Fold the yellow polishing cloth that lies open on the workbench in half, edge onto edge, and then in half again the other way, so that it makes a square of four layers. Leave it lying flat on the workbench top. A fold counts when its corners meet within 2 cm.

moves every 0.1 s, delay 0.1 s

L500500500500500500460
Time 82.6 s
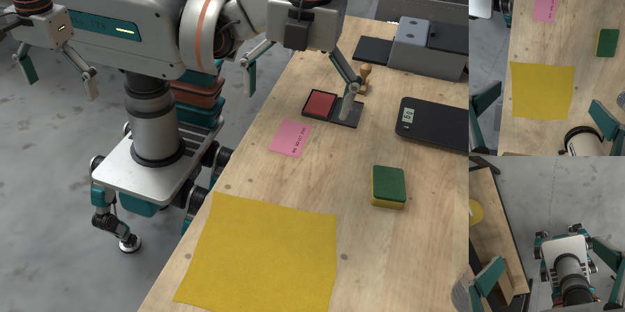C544 R408625434500600500407500538144e332569469 L522602390500600500592500462144e556562464

L502501496500505500460
L505503490500514500460
L510507480500526500460
L514511472500537500460
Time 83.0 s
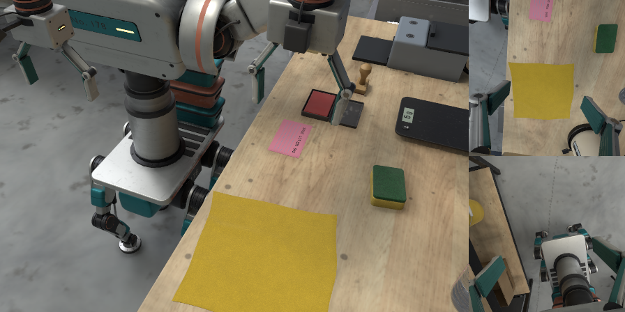C544 R408625434500600500407500538144e332569469 L524602388500600500587500450104e555561462

L516515468500544500460
L517518466500548500460
L516521467499549500460
L516524468499549500467
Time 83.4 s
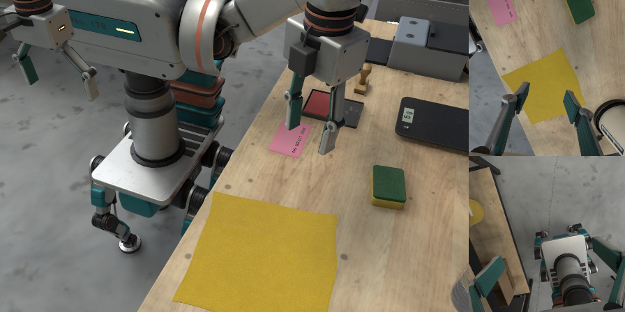C544 R408625434500600500407500538144e332569469 L529608377500600501550501413049e553562455

L515527471499549500500e501513479
L514529473499549500500e502515480
L513531475499549500500e503517481
L512533476499549500500
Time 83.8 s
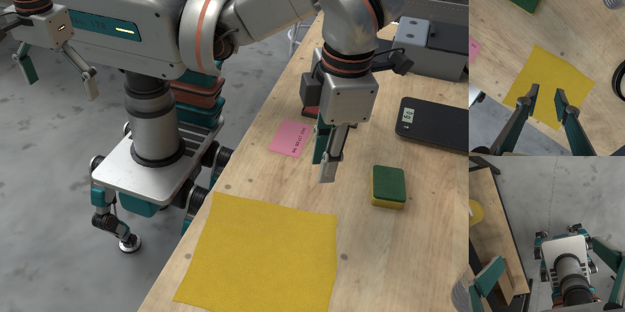C544 R408625434500600500407500538144e332569469 L534617367500600501496501400030e553566448

L510535479499549500500
L509536481499549500500
L508537483499549500500
L508539485499549500500
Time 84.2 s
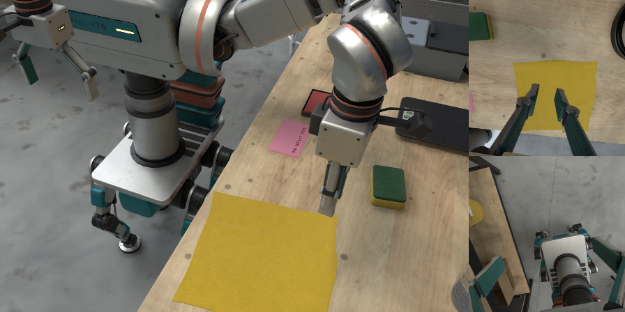C544 R408625434500600500407500538144e332569469 L537629361500600501443500418030e554571443

L507540487499549500500
L506541489499549500500
L505541490499549500500e508521491
L504541492499549500500e509522493
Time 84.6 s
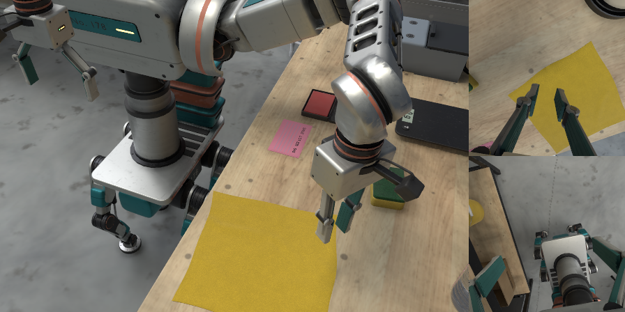C544 R408625434500600500407500538144e332569469 L539643357500600500407500462030e555577439

L503539493499546500500e507519493
L503535495499541500500e506517494
L501528496500533500500e504514496
L501522498500526500500
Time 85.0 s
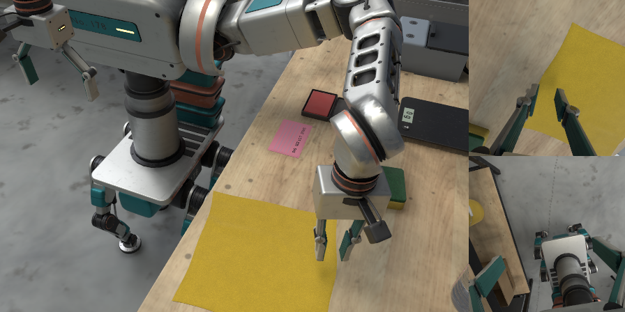C544 R408625434500600500407500538144e332569469 L540655355500600500401500510030e557583437

L501515499500517500500
hold
hold
hold
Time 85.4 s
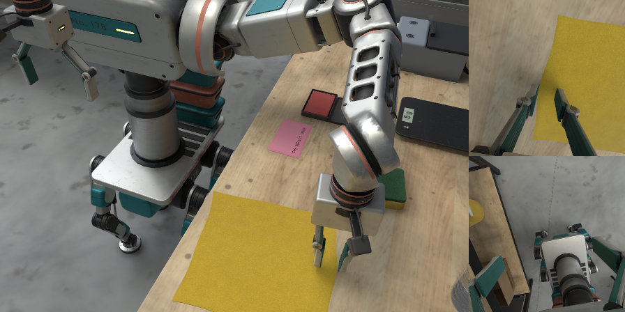C544 R408625434500600500407500538144e332569469 L541659355500600500403500525030e558585437

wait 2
L501502500
L502504500
L503506500
L504507500500499500500
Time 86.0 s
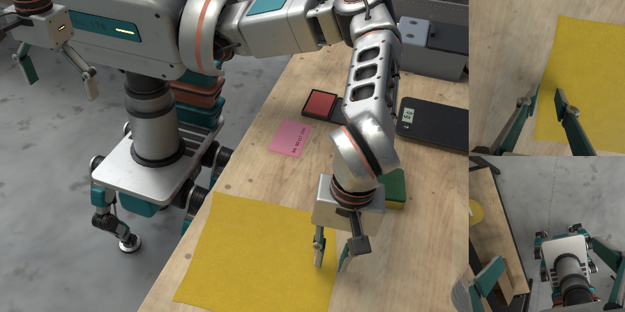C544 R408625434500600500407500538144e332569469 L541659355500600500403500525030e558586437

L504506500
L503506501
L502507500
L501507500
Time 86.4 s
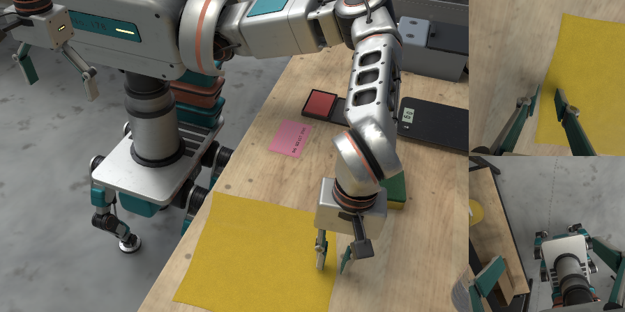C544 R408625434500600500407500538144e332569469 L542662355500600500403500524030e559587437

L500508500
L500507500
L500508500
L500507500
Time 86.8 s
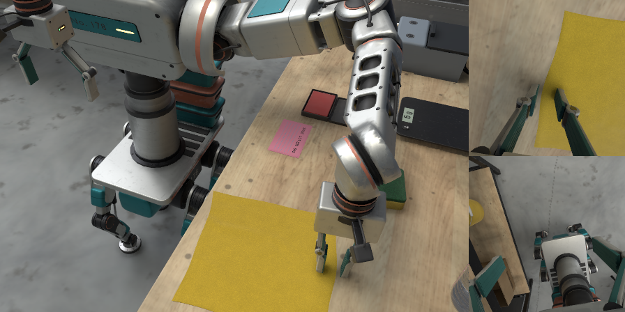C544 R408625434500600500407500538144e332569469 L542664355500600500403500524030e559588437

L500500500
hold
hold
hold
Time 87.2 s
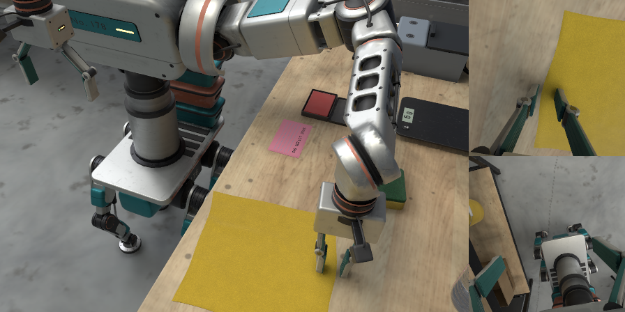C544 R408625434500600500407500538144e332569469 L542664355500600500403500524030e559588436

hold
hold
L500501500
L500502500
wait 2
L500504500500500500488
L500505500500500500470
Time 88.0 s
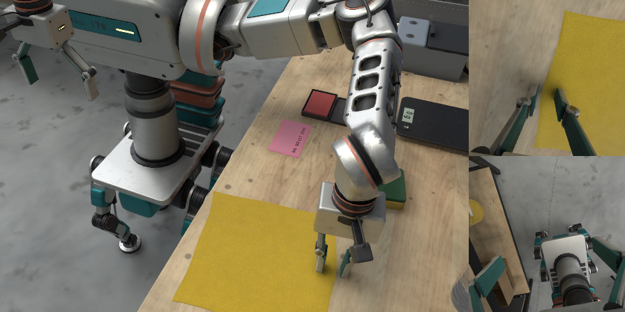C544 R408625434500600500407500538144e332569469 L542664355500600500403500524030e559588437

L500506500
L501505500499500498500
L500497501498500492500
L497491502496500484500
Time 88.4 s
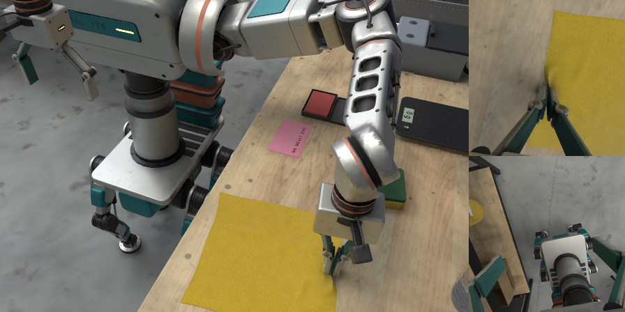C544 R408625434500600500407500538144e332569469 L542664355500600500403500524002e559588437

L493489502495500478500
L489490503494500476500
L488494503494500476500
L487498503494500476500
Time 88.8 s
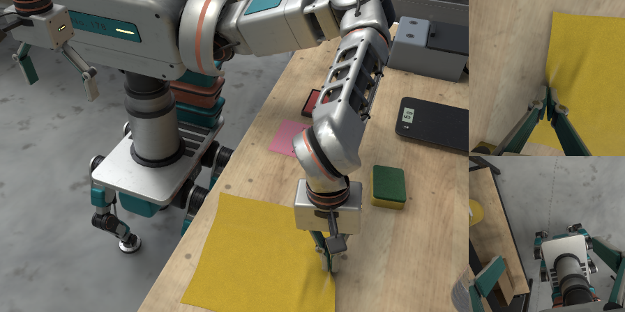C544 R408625434500600500407500538144e332569469 L540661356524597494406525523002e553578436

L486499503494500476500
L485499503493500476500e464477482
L484500504494500477500e461481479
L484501504494500478500
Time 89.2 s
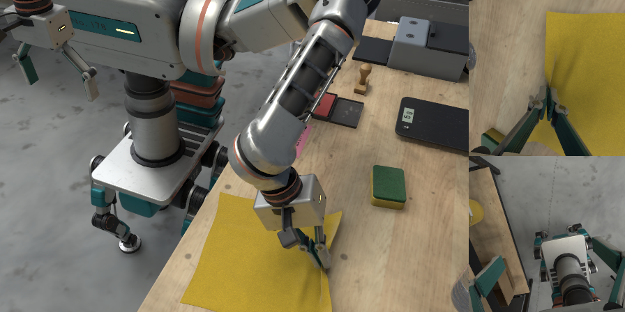C544 R408625434500600500407500538144e332569469 L535661357550586488417551520002e541570430

L483501504496500484500
L481500504e479497487
L480500506e493504492
L478499506e496504494
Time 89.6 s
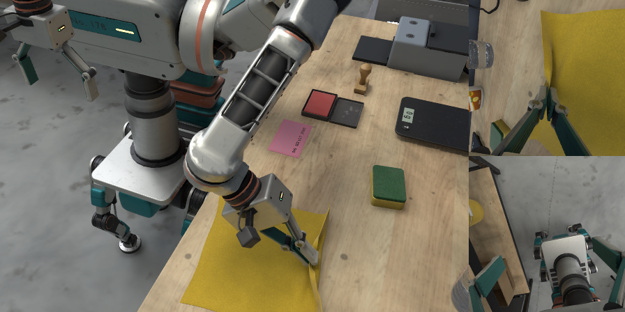C544 R408625434500600500407500538144e332569469 L529661358564575484427566518002e532568424

L475499507e492502493
L474498507e490501493
L481498505e495502495
L490500503e498502497
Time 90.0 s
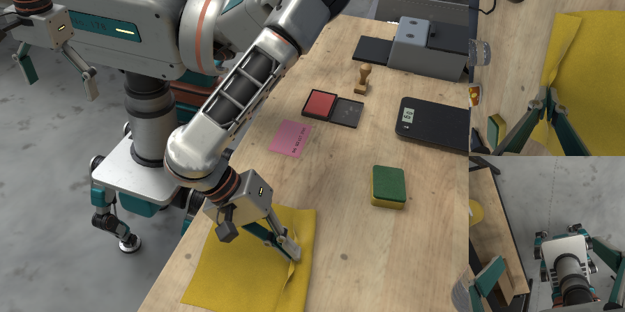C544 R408625434500600500407500538144e332569469 L521661360564575484427566518002e530569422

hold
L499500500
hold
hold
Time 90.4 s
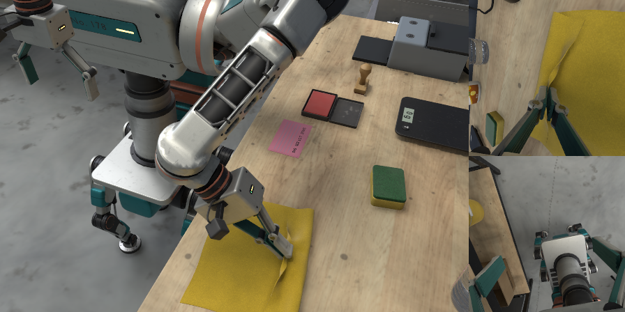C544 R408625434500600500407500538144e332569469 L519661361564575484427566518002e530569422

hold
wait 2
L493497502500500501500
L485495504501500503500
L473492506501500505500e497498500
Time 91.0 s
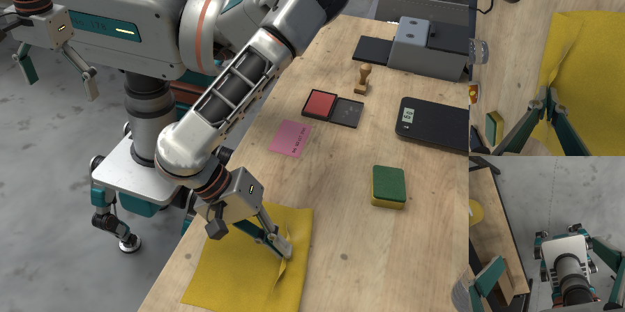C544 R408625434500600500407500538144e332569469 L518660361563576484426565518002e530568422

L465491508502500507500e499503497
L460492510503500508500e499504496
L459493510503500508500e496503495
L458495511503500508500
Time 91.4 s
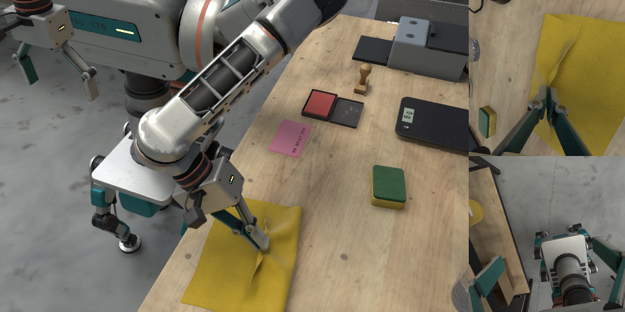C544 R408625434500600500407500538144e332569469 L506657364556581486421558520002e529569421

L458497511502500508500
L461499510502500507500
L466501509
L473501506501500503500e491504492
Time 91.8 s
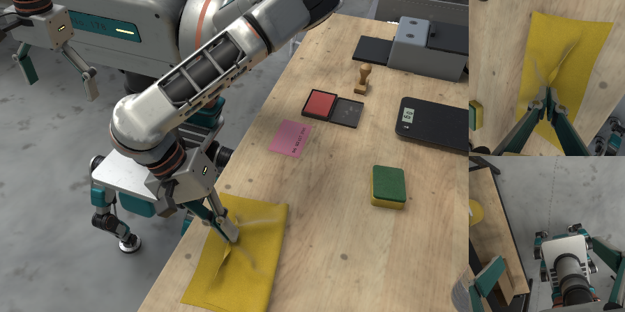C544 R408625434500600500407500538144e332569469 L492656367550586488417552521002e524569419

L480502505e493506492
L489502503
hold
L498500501500500501500
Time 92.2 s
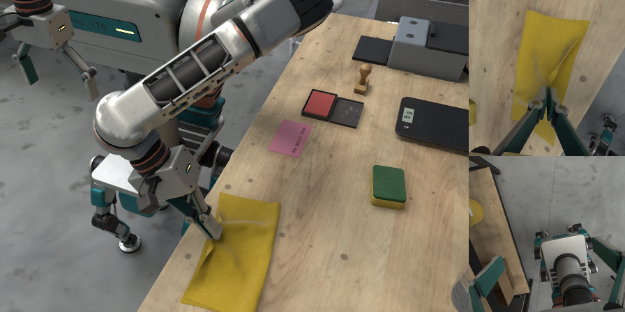C544 R408625434500600500407500538144e332569469 L487657368549586488416551521002e522570417

L499500500
hold
hold
hold
L497501501
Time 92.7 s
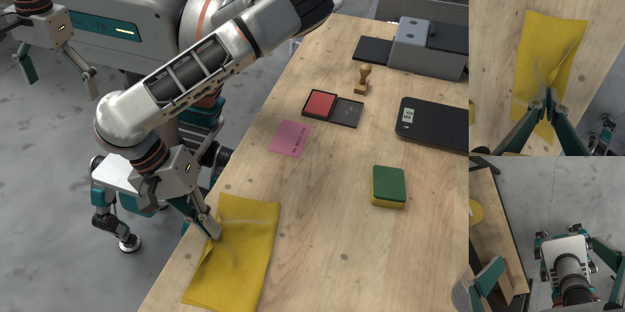C544 R408625434500600500407500538144e332569469 L487657368548587488416550521002e523570417

L495503503
L493506504
L494508503500500500525
L496507502
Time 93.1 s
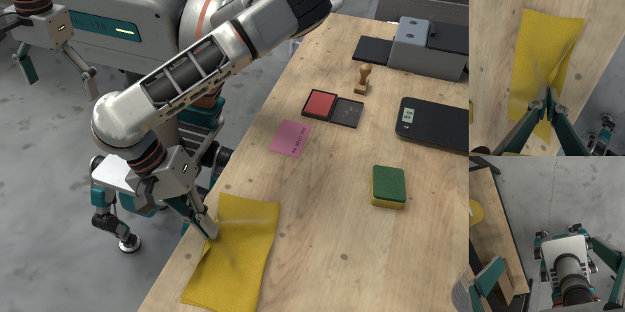C544 R408625434500600500407500538144e332569469 L485658369549587488416550521002e522571416

hold
hold
hold
hold
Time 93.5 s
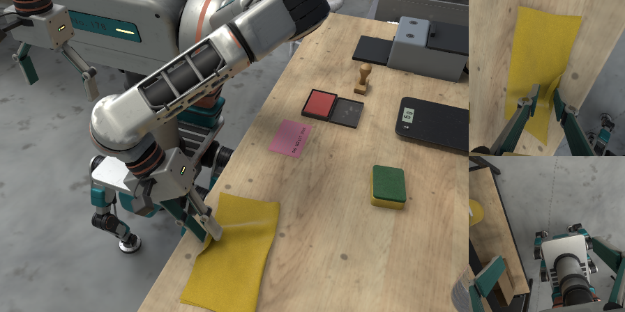C544 R408625434500600500407500538144e332569469 L485659370549587488416550521027e521571416

L500499500
L499493499e503502500
L498486497500498501500e504504499
L498479489498489503500e502504498
L499476481496477507500
L501479472494466510500
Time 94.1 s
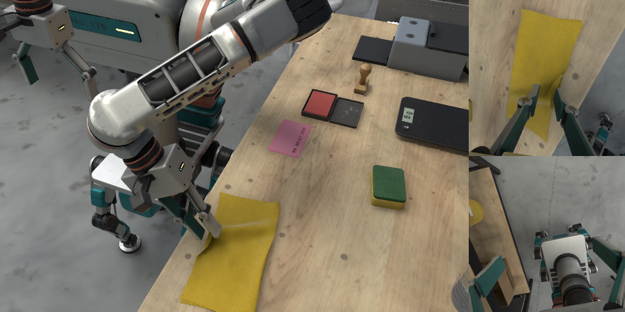C544 R408625434500600500407500538144e332569469 L484655368547587490414548515027e522572415

L503484466492459512506
L506490463492456513500
L507494462491454513500e501519489
L509499462491454514500
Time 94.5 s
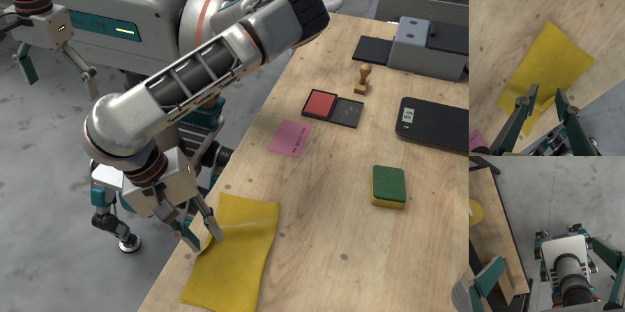C544 R408625434500600500407500538144e332569469 L485649357537593503411536470033e521576413

L510504462491454513500
L511509463491455514500
L510512466491456513500
L508516471492459512500
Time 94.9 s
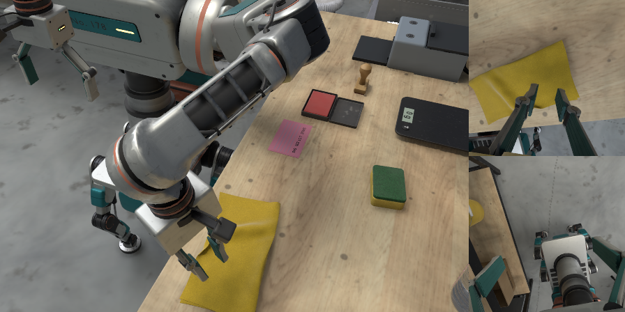C544 R408625434500600500407500538144e332569469 L488650346521597508432521430033e522582410

L507518478493464511500e517525497
L505517486494472509500
L503515493495479507500
L502509497497487504500
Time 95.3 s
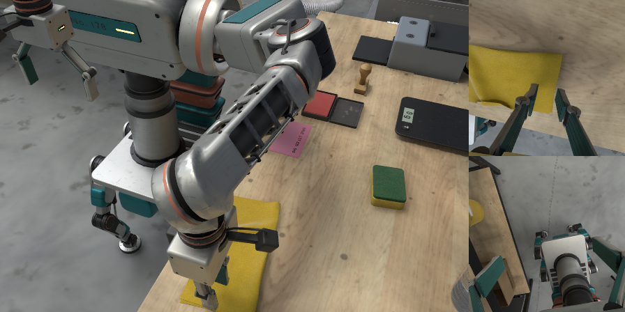C544 R408625434500600500407500538144e332569469 L491656337503600505469506405033e528591409

hold
hold
hold
hold
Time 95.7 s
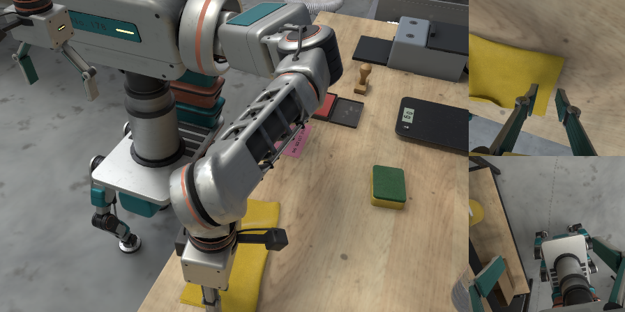C544 R408625434500600500407500538144e332569469 L491658337501600504477504403033e530592409

hold
L500502500499501500500
L500506499
L500510499499502500500
L500513500
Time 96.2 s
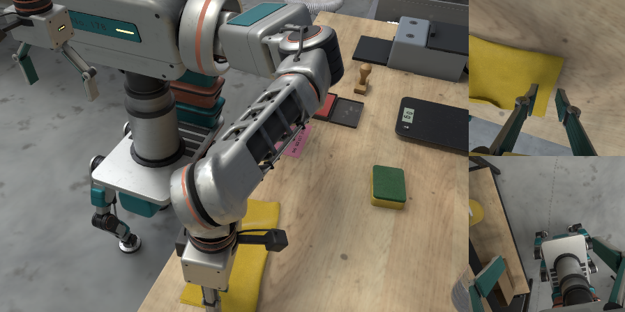C544 R408625434500600500407500538144e332569469 L491659337501600503476503403033e530592409

L500515500
L500514500500500500491
L501511502
L501506504500500500481
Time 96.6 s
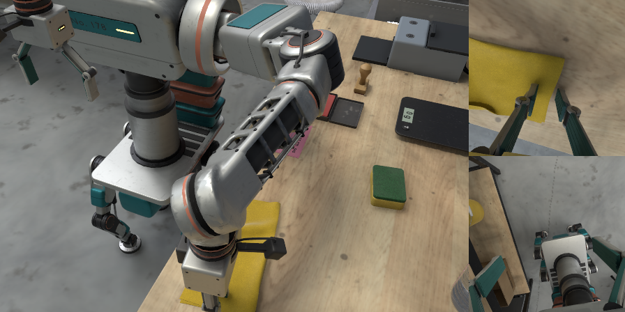C544 R408625434500600500407500538144e332569469 L491664337501600503476503403028e531594409

L502504506
L502504506500500500493
L502504506500500500493
L502503504499500500500
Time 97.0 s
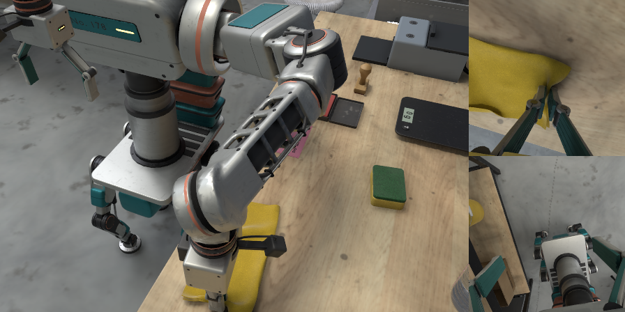C544 R408625434500600500407500538144e332569469 L491664339501600502475502403006e533594410

L503497505493500501500
L503490506486500503500e537506523
L504488509479500505500e552514532
L503489511476500507500
